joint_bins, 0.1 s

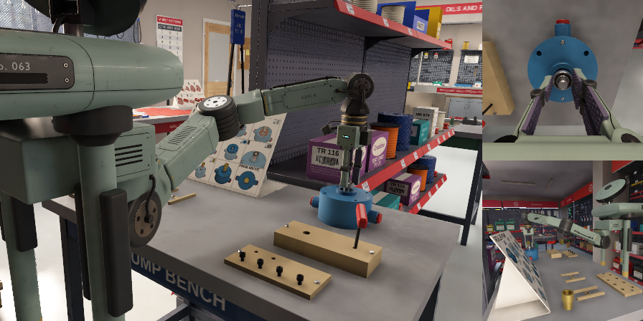R joints -15 113 87 64 -110 -102 39, 797 -204 119, 0 0 -100, 100 -1 0, 33. Torso joints 595. Base. Camera -161 -561 399, 78 58 -24, 61 -79 3

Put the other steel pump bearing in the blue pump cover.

128 128 128 128 128 128 128 0 128 128 128 128
